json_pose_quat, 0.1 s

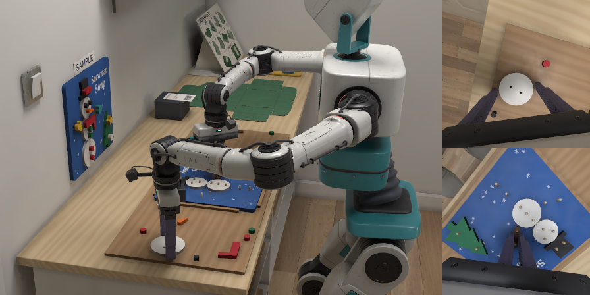R 448 -37 835, 0 0 -100, 84 54 0, 12. L 498 359 822, 0 0 -100, 37 -93 0, 102. Base. Camera 132 1714 1701, 15 -90 -40, -98 -17 1
{"right": {"position": [0.448, -0.037, 0.835], "rotation": [0.000, -0.481, -0.876, 0.001], "gripper": 0.012}, "left": {"position": [0.498, 0.359, 0.822], "rotation": [0.000, 0.982, 0.187, 0.002], "gripper": 0.102}, "base": [0.000, 0.000, 0.000]}

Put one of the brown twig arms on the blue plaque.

{"right": {"position": [0.448, -0.037, 0.833], "rotation": [0.000, -0.481, -0.877, 0.000], "gripper": 0.027}, "left": {"gripper": 0.062}}
